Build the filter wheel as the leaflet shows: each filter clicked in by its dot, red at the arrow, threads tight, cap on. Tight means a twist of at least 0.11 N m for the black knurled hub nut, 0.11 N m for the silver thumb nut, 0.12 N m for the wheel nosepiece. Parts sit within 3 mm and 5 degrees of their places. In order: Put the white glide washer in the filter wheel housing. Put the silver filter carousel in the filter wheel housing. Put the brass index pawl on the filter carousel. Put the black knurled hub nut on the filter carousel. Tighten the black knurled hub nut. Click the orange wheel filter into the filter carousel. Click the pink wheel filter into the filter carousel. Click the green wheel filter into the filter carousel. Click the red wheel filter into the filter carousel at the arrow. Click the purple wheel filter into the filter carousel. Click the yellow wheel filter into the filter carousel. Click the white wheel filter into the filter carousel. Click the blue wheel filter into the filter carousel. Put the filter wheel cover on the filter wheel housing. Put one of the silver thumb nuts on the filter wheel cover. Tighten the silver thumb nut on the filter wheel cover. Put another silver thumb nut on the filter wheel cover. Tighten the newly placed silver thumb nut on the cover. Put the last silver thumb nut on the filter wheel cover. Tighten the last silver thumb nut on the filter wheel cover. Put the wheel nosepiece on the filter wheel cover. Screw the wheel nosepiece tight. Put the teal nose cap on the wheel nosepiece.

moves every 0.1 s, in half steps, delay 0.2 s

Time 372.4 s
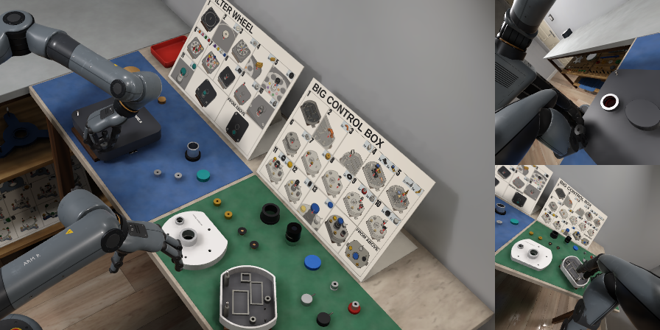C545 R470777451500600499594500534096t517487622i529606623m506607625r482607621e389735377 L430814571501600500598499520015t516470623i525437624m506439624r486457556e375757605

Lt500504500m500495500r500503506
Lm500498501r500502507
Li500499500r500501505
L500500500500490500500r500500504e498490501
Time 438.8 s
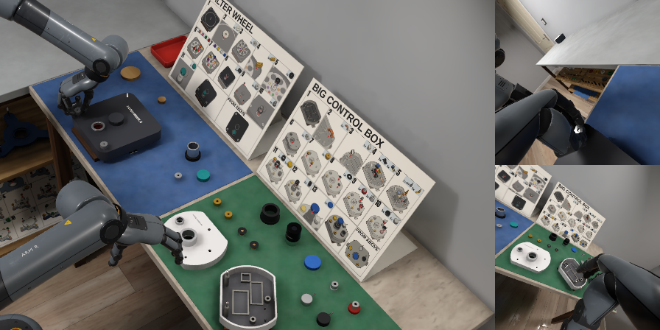C545 R470772452500600499594500534096t517487622i529606623m506607625r482607621e389729377 L407813602502600499599498514011t517467623i525439624m506439624r487458557e354726600

L501502498500514500500
hold
hold
Lt500494499i500504499m500504499r500499499
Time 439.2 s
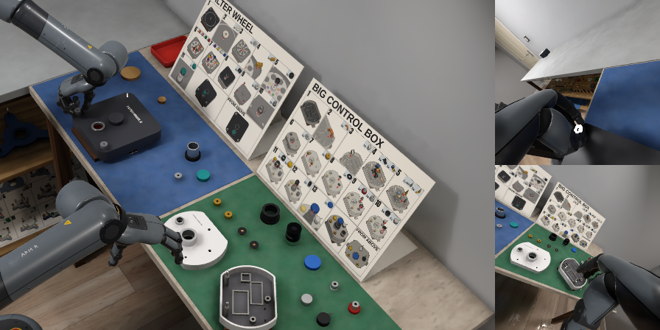C545 R470772452501600499594500534096t517487622i529606623m506607625r482607621e389729377 L407813602501600499600499496011t517467623i525439624m506439624r487458557e354725600

Lt500498500i500501500m500501500r500500499
Lt500501500i500499500m500499500r500501500
Lt500501500i500499500m500499500r500501501
Lt500502500i500498500m500498500
Lt500502500i500498500m500497500
L500500500t500506500i501495500m500493500r500500502
Li501494500r500501505
Lt500505500i500496500r500501505
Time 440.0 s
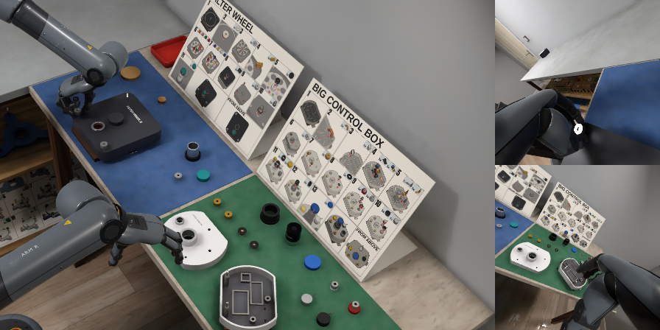C545 R470772452501600499594500534096t517487622i529606623m506607625r482607621e389729377 L408813602501600499600499496017t517469623i525435625m506436625r487458557e354725600

Lm500499500r500501506
L500500500500498500500
L500500500500486500500r500500503
L498498501500472500500
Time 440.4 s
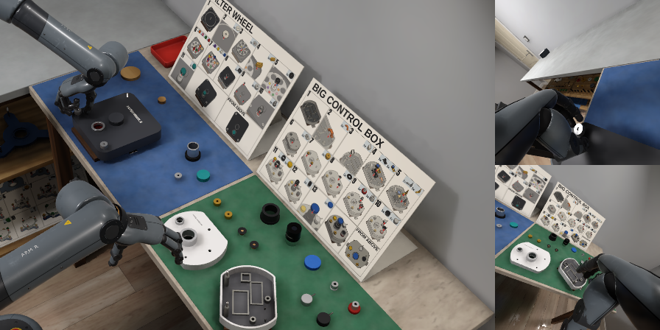C545 R470772451501600499594500534096t517487622i529606623m506607625r482607621e389729377 L408813602501600499600499496028t517475623i526430625m506430625r487460563e354725600

L498498501500454500500r500500501
L498500501500436500500e500500500
L501500502500422500500e494498502
L502498499500412500500e484500509
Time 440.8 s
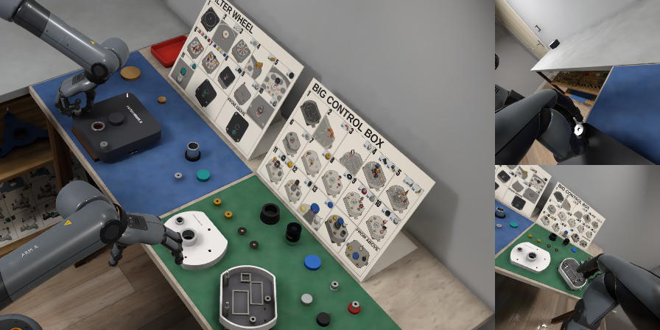C545 R470772451501600499594500534096t517487622i529606623m506607625r482607621e389729377 L407813602501600500599499517029t517475623i526430625m506430625r487460566e354726600

L500500500500406500500
L499500502500406500500
L497500503499408498500
L498498501499408498500
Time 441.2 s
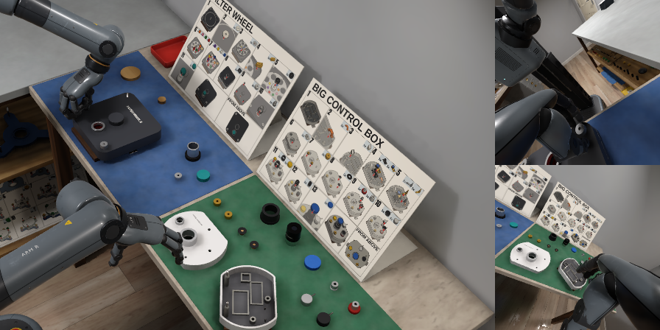C545 R470772451500600499594500534096t517487622i529606623m506607625r482607621e389729377 L408813602501600501568498573029t517475623i526430625m506430625r487460566e351726602

L498498501498408499500
L498500501498406499500
L498500499500406500500
L496500499502408499500
